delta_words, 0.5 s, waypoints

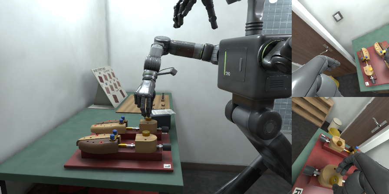R 10 242 776, -1 100 0, -31 0 -95, 28, tips 15 25 124, 24 68 125, 6 68 124, -10 40 64, -21 39 58. L 142 -84 573, 0 100 0, 97 0 26, 96, tips 15 12 123, 21 -106 124, 4 -106 125, -13 -107 122, -28 -104 102. Base. Camera 361, 0 22 98, 100 0 0

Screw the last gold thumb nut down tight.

R right 1 down 17 away 1 tipright 1 open 6t500497500i500503501m500503501r500500502l500500502 L right 0
